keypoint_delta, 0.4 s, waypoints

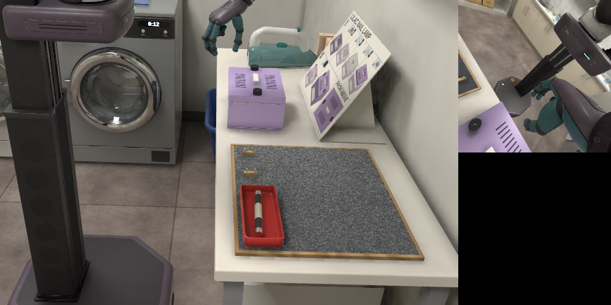R 12 464 1369, 0 100 0, -89 0 -46, 52, tips 14 14 124, 24 80 125, 6 80 125, -10 41 66, -21 39 59. Base. Camera 685, 3 50 86, 100 -5 0

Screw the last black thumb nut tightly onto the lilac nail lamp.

R497498501503499504497500497t500500500i500500500m500500500r500500500l500500500 B500500500
